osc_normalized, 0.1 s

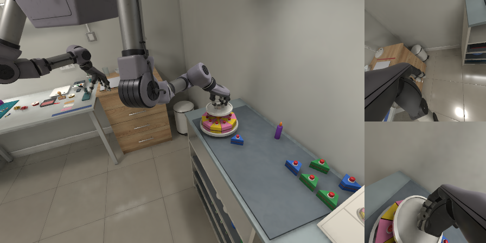R 307 -374 147, 5 2 -100, 71 -71 2, 17, tips 15 29 124, 22 61 126, 5 61 125, -12 43 56, -28 40 51. L 167 305 212, -33 4 -94, -94 5 34, 96, tips 15 12 123, 26 -105 124, 5 -106 125, -16 -106 122, -40 -102 103. Base. Camera -419 -599 604, 69 43 -58, 46 -88 -11

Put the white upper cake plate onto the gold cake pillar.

[-0.002, 0.003, -0.016, 0.000, 0.000, 0.000, 0.94, 0.000, 0.000, 0.000, 0.000, 0.000, 0.000, 0.000, 0.000, 0.000, 0.000, 0.000, 0.000, 0.000, 0.000, 0.000, 0.000, 0.000, 0.000, 0.000, 0.000, 0.000, -1.00, 0.000, 0.000, 0.000, 0.000, 0.000, 0.000, 0.000, 0.000, 0.000, 0.000, 0.000, 0.000, 0.000, 0.000, 0.000, 0.000, 0.000, 0.000]
